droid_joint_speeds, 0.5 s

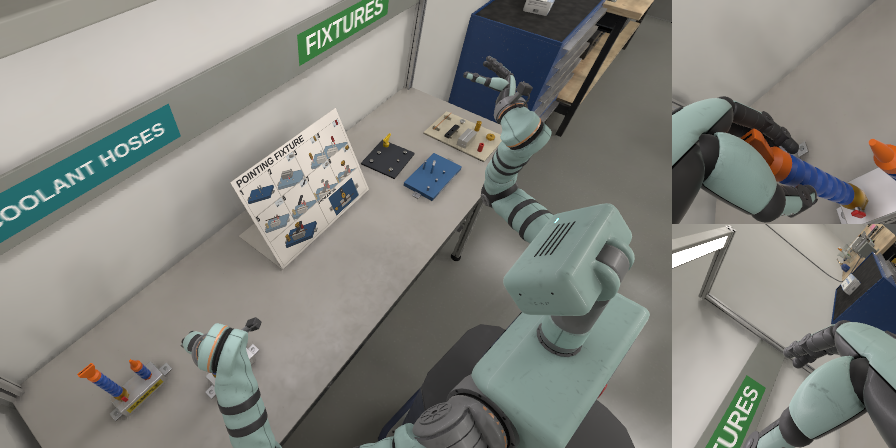R joints 73 37 6 127 114 137 -118, 501 -329 517, 98 8 17, 10 -99 -8, 81, tips 13 -10 103, 18 89 104, 3 90 105. L joints 35 57 14 107 89 -130 77, 510 455 167, 2 -1 -100, -93 -38 -2, 30, tips 13 -19 104, 20 -61 106, 5 -62 106. Torso joints 220. Base. Camera 107 460 982, 46 -42 -78, -67 -74 0

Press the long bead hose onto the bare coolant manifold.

[0.01, 0.01, 0.00, 0.00, 0.00, 0.01, -0.01, 0.00, 0.000, 0.000, 0.000, 0.000, 0.000, 0.000, 0.000, 0.000, 0.000, 0.33, 0.32, -0.14, -0.12, 0.48, -0.24, 0.28, 0.38, 0.000, 0.007, 0.002, 0.000, -0.009, 0.000, 0.000, -0.007, 0.000, -0.002, 0.000, 0.000, 0.000]
